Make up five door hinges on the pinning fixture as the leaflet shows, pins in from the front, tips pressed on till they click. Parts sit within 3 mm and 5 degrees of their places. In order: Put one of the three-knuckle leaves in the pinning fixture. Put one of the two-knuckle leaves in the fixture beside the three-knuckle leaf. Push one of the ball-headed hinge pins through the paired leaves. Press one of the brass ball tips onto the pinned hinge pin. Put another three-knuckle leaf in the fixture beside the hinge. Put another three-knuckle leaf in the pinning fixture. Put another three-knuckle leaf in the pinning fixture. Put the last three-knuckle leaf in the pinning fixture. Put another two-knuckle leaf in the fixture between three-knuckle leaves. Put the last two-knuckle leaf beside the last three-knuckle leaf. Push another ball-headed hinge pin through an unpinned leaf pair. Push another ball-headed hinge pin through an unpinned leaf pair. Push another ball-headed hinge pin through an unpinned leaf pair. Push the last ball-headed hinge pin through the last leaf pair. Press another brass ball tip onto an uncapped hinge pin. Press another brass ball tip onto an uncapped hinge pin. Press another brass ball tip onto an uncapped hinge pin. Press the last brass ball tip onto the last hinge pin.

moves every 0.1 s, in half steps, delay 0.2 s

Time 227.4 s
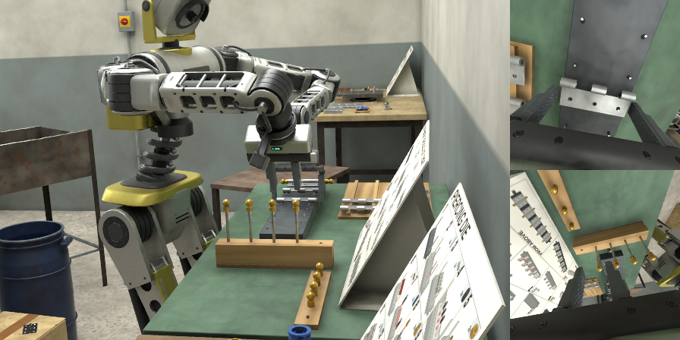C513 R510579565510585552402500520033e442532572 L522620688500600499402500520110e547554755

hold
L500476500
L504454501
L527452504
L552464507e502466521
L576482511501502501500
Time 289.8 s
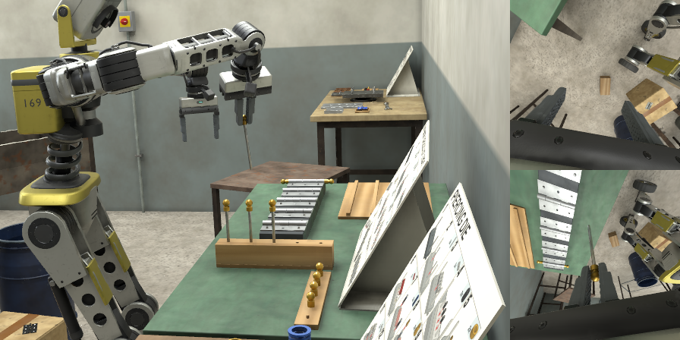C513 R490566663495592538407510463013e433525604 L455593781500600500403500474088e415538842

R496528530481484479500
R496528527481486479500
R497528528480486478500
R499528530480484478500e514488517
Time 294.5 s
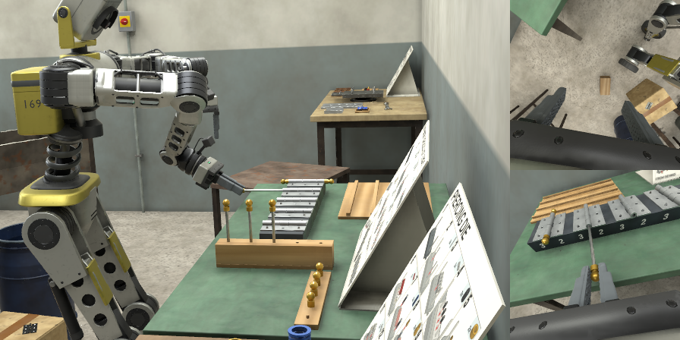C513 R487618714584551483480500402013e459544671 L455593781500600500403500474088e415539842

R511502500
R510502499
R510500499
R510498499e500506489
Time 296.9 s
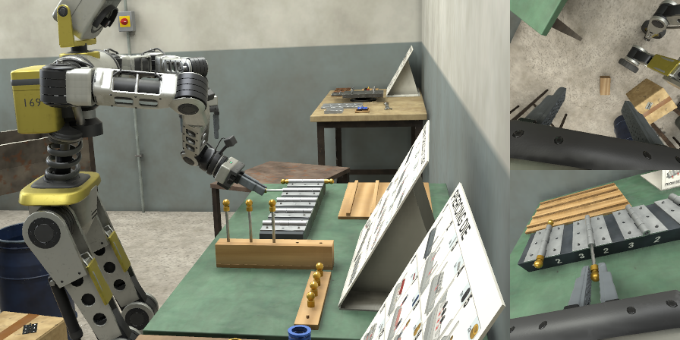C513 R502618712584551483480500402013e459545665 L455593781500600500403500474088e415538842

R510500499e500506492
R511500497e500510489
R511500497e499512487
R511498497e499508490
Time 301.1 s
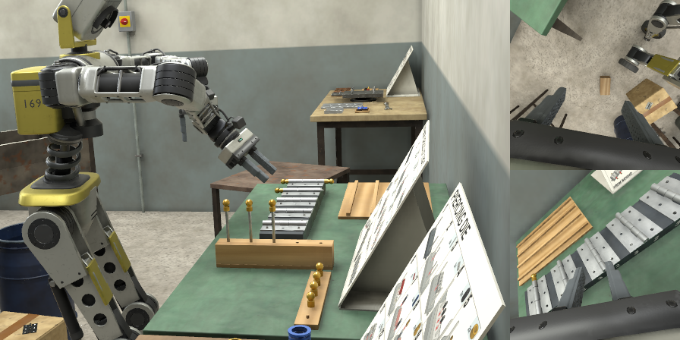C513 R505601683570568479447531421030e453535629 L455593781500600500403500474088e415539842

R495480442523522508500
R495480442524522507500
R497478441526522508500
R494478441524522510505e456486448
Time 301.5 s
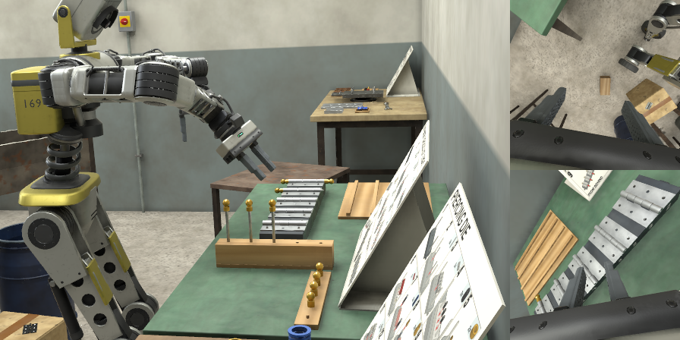C513 R504597670562576482432540438030e445534616 L455593781500600500403500474088e415539842

R493478442523522508503
R494478443524522507500
R495482442526522508500
R497484441524522510500
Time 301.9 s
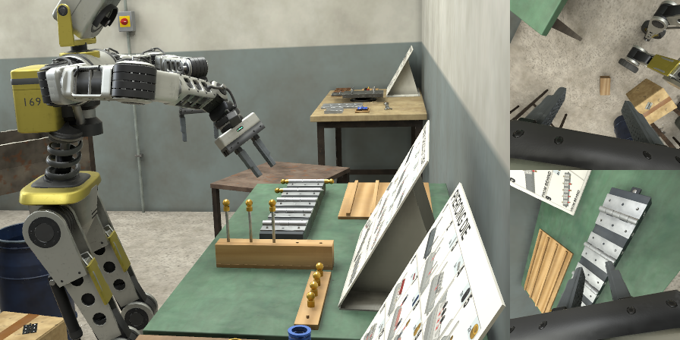C513 R502592657554583487421545459033e435532605 L455593781500600500403500474088e415538842

R497486441524520510500
R498490442524522507500
R498496442524522507500
R498498442524522510500
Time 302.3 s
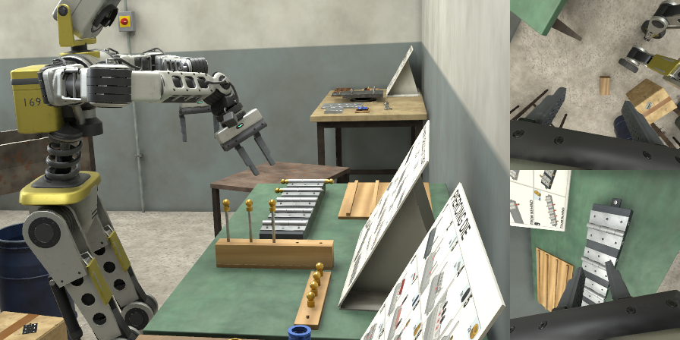C513 R502588643547588496412546485033e424532597 L455593781500600500403500474088e415538842

R500498443524522510500
R501498442523522508500
R501496442524522507500
R501496445526522508500
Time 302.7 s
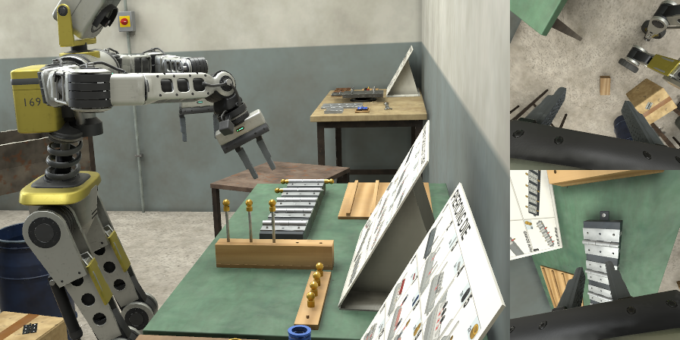C513 R501588631541591504409541505033e417533593 L455593781500600500403500474088e415538842

R501498445524522510500
R500498443523522508500
R500496443524522507500
R500494443524520507500
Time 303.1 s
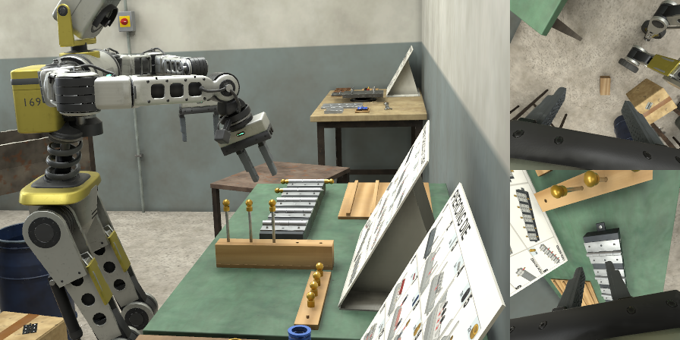C513 R502587617537592517410531530033e412534591 L455593781500600500403500474088e415538842

R500496443524520510500
R501496445524522510500
R501496445524522507500
R501496445524522507500e504496501 Le501500501
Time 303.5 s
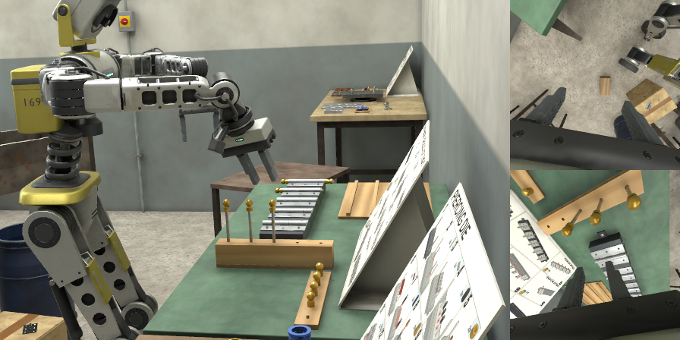C513 R502586605534590528415517549033e410535590 L455593781500600500403500474088e415538842

R500496446523522508500
R503500452521520507500
R501512459518516507500
R501526473510510504500
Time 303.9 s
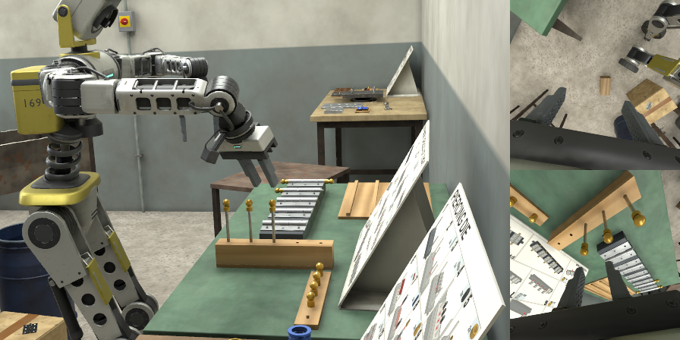C513 R502586595535586537422504563033e412535591 L455593781500600500403500474088e415538842

R501534490
R500524497
R500508500500500500500
R500500500
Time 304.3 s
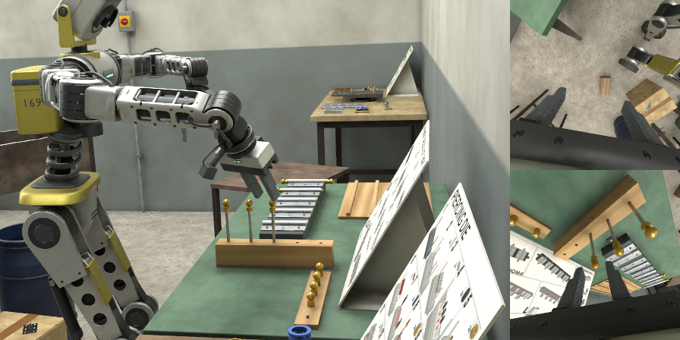C513 R502591591535585540425500566033e414538592 L455593781500600500403500474088e415538842

hold
hold
R504512504500500500503
R510522510500500500496
R513528515
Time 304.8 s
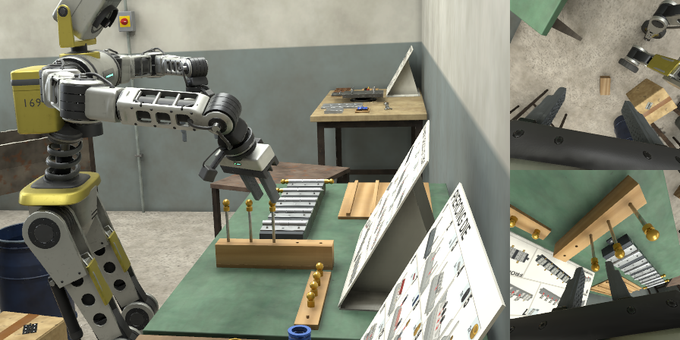C513 R502592592535585540425500566036e415538592 L455593781500600500403500474088e415538842

R511526514
R506516508
hold
R500500500
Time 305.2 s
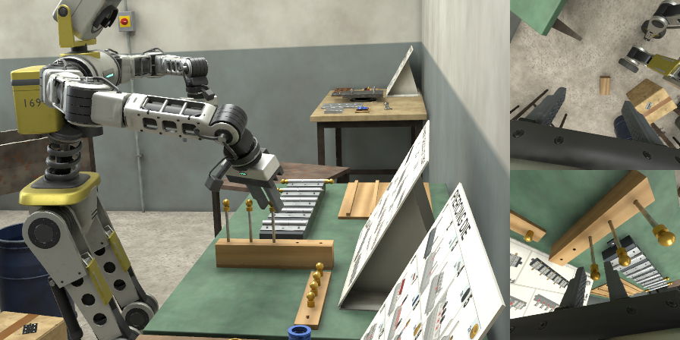C513 R504597594535585540425500566029e417540593 L455593781500600500403500474088e415538842

hold
hold
hold
R500500500500500500493
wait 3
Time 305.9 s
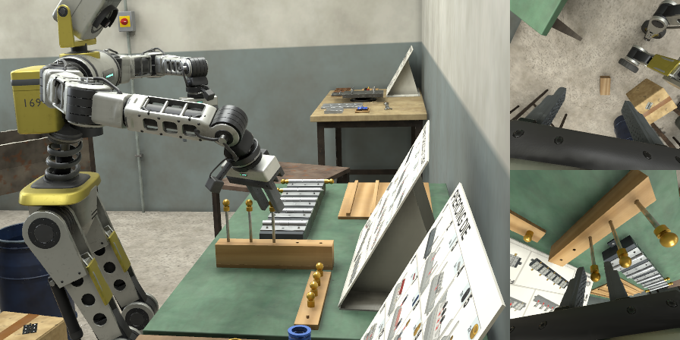C513 R504597594535585540425500566022e417540593 L455593781500600500403500474088e415538842

R500500500500500500478
hold
hold
hold
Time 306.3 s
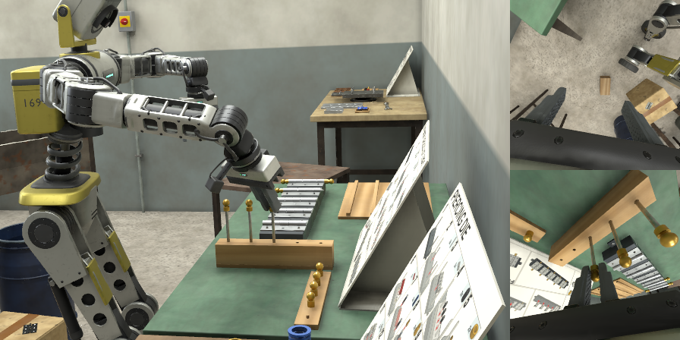C513 R504597594535585540425500566013e417540593 L455593781500600500403500474088e415538842

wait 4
R500492500
R501482501
R500470500
R499464499
R499460499
R500460500
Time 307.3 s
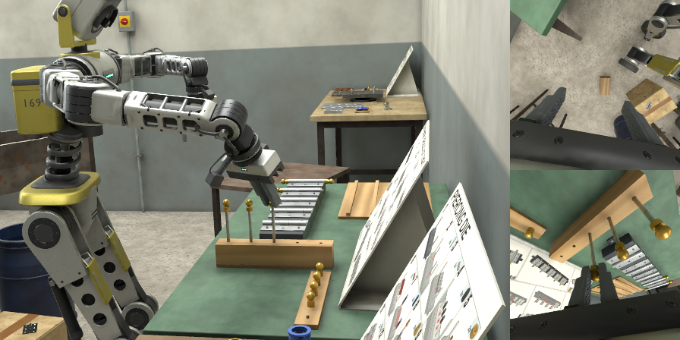C513 R504593594535585540425500566013e416538593 L455593781500600500403500474088e415538842

R499462501
R499462501
R499458504e496480499 Le501500501
R499456513496496499500
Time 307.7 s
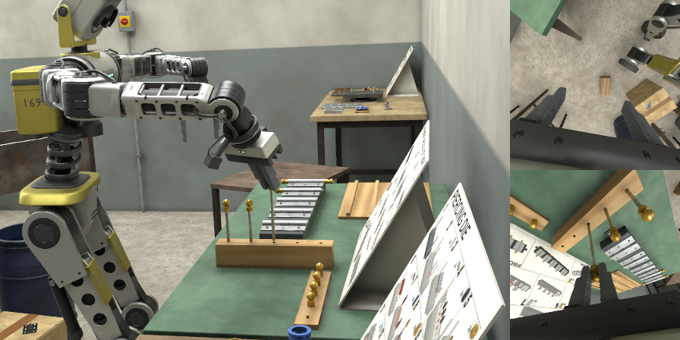C513 R504584594535585540425500566013e415536592 L455593781500600500403500474088e415538842

R496470527487490496500
R493490541483484494500
R490500547480480492500
R489502548477478492500
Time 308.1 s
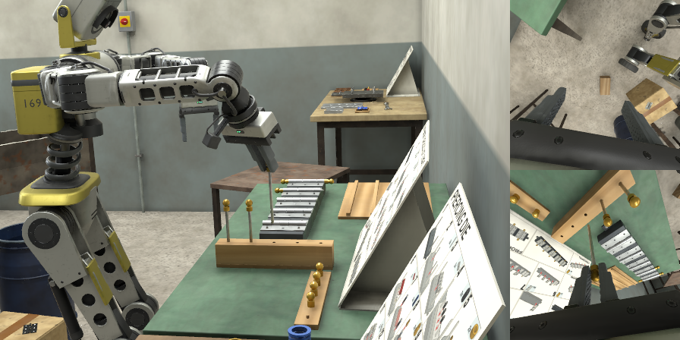C513 R503577598535587536422506562013e413533591 L455593781500600500403500474088e415538842

R489502548477478492500
R490502550477478492500
R489502551476478493500
R489502551477478492500
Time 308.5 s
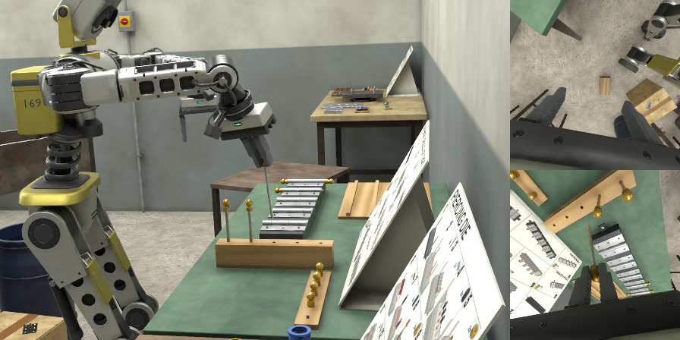C513 R501577611535590525413522544013e410532590 L455593781500600500403500474088e415538842

R488502550477478492500
R488502547479480493500
R489500548477478494500
R489500548476478493500e510488504
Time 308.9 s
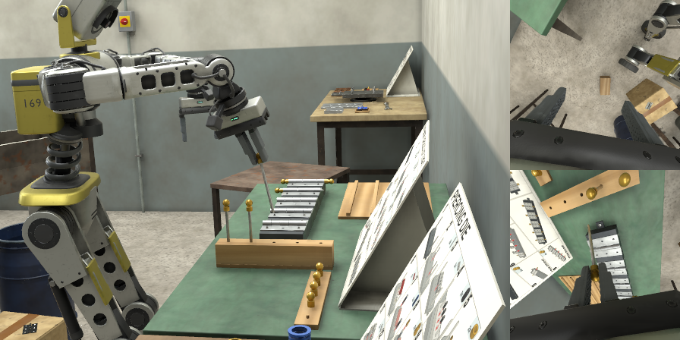C513 R499578620537591516409533526013e410532590 L455593781500600500403500474088e415538842

R490500550477478492500
R492500551477478492500
R490504550476480493500
R489506548477480492500
